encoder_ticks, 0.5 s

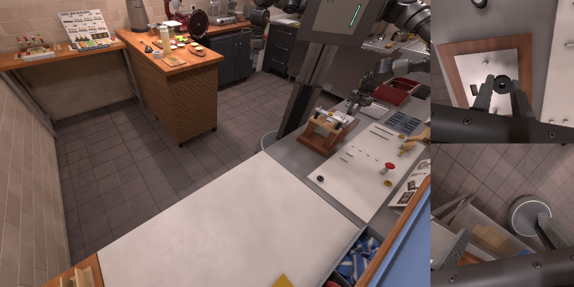R joints 120 51 -125 125 -71 10 -135, 431 -351 1186, 0 0 -100, -91 -42 0, 110. L joints 69 41 -112 128 -70 -35 130, 312 263 949, 1 0 -100, 69 72 0, 27. Torso joints 938. Base. Camera 1477 -88 1580, -64 -30 -71, -44 90 0
3419,2626,631,3468,1238,2158,514,110,2832,2517,776,3506,1250,1655,3526,27,938,0,0,2048

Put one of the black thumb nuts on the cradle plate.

3418,2627,630,3469,1239,2156,514,110,2838,2444,710,3529,1263,1610,3644,0,939,0,0,2048
